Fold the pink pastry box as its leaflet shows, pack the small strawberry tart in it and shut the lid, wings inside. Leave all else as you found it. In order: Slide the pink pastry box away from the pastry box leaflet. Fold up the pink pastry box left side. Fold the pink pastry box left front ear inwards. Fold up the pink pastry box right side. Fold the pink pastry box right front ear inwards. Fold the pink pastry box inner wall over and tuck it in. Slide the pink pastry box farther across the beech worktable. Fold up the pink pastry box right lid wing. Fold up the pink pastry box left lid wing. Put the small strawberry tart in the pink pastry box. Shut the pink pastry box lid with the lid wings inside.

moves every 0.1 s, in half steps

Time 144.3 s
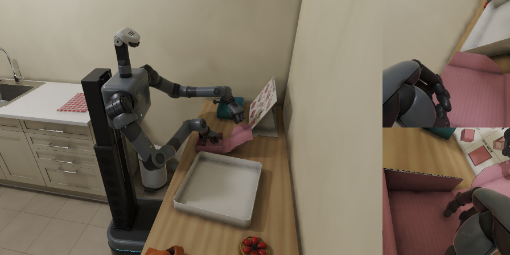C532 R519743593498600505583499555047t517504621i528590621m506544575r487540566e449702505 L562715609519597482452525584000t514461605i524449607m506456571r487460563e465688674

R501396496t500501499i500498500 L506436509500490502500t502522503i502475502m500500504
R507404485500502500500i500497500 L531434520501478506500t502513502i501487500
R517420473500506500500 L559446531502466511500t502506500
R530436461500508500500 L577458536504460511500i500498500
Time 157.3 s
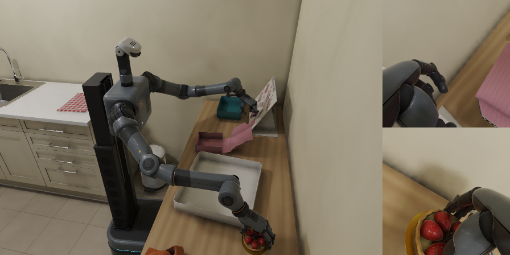C532 R556727421508600502588493454090t516492623i528598625m506600625r483601622e452683470 L583707619513599493419515557028t517485608i527423609m506456575r487460567e479688669

R488452545500490500500
R480474565500486500500i501497501m499495500
R476490585500484500500i501497501m499495500e446526484
R472498601502482500500i501497501m499495500
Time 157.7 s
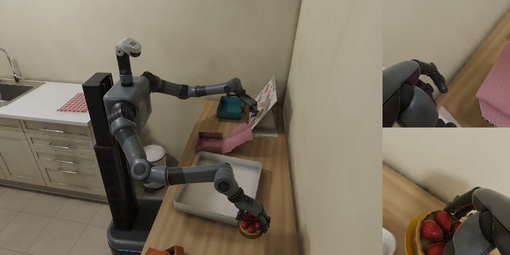C532 R553721434509600501592492462090t516493624i528598625m506600625r483601622e442687466 L583707619513599493419515557028t517485608i527423609m506456575r487460567e479688669

R468498610502480502500i501497500m499495500
R467500612502478502500i501497500m499495500
R469500612502478500500i501497500m499496500
R469500612502478500500i501498500m499496500
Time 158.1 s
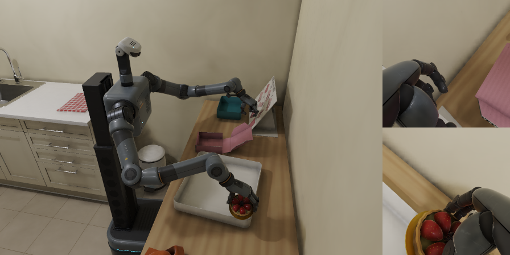C532 R546721457508600503597493477089t516493624i528597625m506600625r483601622e432693465 L583707619513599493419515557028t517485608i527423609m506456575r487460567e479688669

R469500616502476500500i501497500m499495500
R468500618502476500500i501497501m499495500
R470500621502478500500i501497501m499495500
R470502619502478502500i501497501m499495500
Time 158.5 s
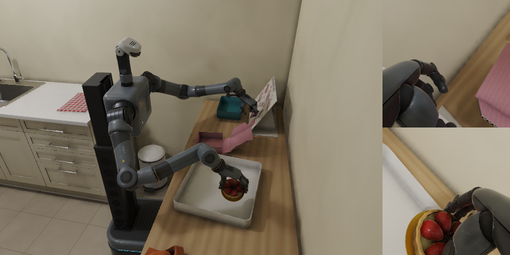C532 R539721482508600504599493493089t516493624i528597625m506600625r483601622e427697467 L583707619513599493419515557028t517485608i527423609m506456575r487460567e479688669

R469504616500478502500i501497500m499495500
R467502612500478500500i501497500m499495500
R466500610502478500500i501497500m499495500
R466498610502478500500i501498501m499495501
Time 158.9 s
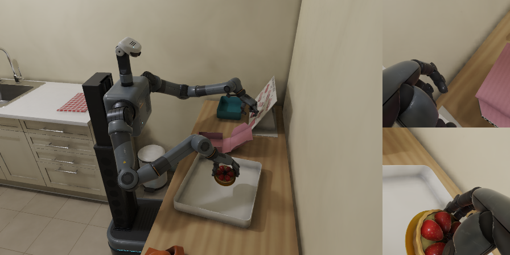C532 R531722506507600505599493509089t516493624i528597625m506600625r483601622e426701469 L583707619513599493419515557028t517485608i527423609m506456575r487460567e479688669

R468498610500478500500i501498501m499495501
R471498613500478500500t501507502i501497501m499495500
R475498615502478502500i501497501m499495500
R480500618502478502500i501497501m499495500
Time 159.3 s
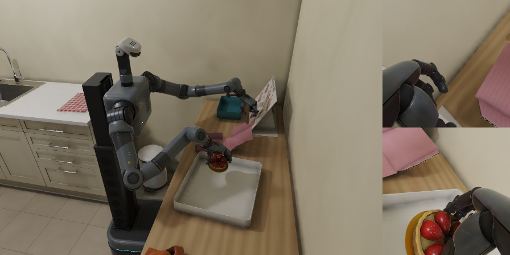C532 R525722530505600506597494525089t517493624i528597625m506599625r483601622e430704474 L583707619513599493419515557028t517485608i527423609m506456575r487460567e479688669

R484500619500478500500t500507502i502497500m499495500
R487500616500480500500i502497500m499495500
R491502614502478500500i502497500m499495500
R493502615502478500500i502498501m499495500
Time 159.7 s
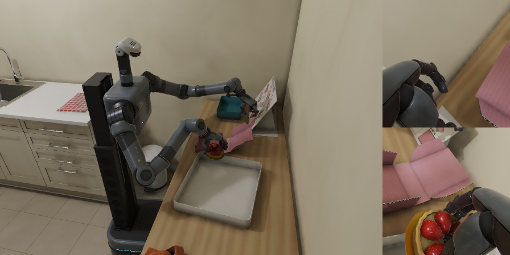C532 R522722555504600507591494540089t517493624i528597625m506599625r483601622e441707482 L583707619513599493419515557028t517485608i527423609m506456575r487460567e479688669

R493502617500478500500i502498501m499495500
R493500619500478498500i502497501m499495500
R493500619502480498500t499507501i502497500m499495500
R492500608502480500500i502497500m499495500
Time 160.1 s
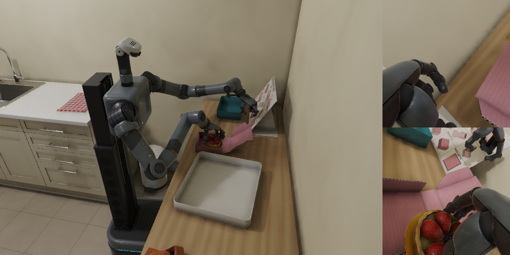C532 R520723580503600507584494554089t517493624i528597625m506599625r483601622e453708495 L583707619513599493419515557028t517485608i527423609m506456575r487460567e479688669

R491500594500482500500i502497500m499495500
R492500580500486498500t500507502i502498501m499495500
R492502564502488498500i502498501m499495500
R496500536t500508502i502497501m499494500
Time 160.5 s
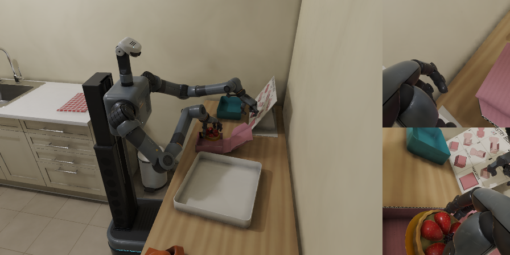C532 R518723598502600507577494563089t516493624i528597625m506599625r483601622e459707506 L583707619513599493419515557028t517485608i527423609m506456575r487460567e479688669

Ri502496500m499494500
Ri502496500m499494500
Ri502497500m499494500
Ri502497501m499494500
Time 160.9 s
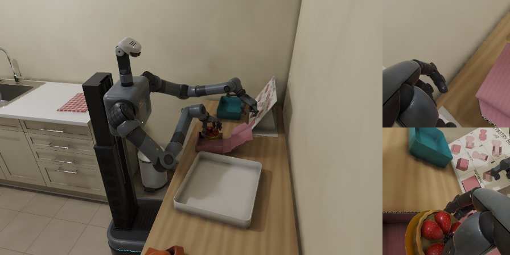C532 R518723599502600508577493564088t516493624i528596625m506599625r483601622e460707507 L583707619513599493419515557028t517485608i527423609m506456575r487460567e479688669

Ri502497501m499495500
R500510500i502497501m499495500
R499532496500498500500i502497500m499495500
R499550494i502497500m499495500
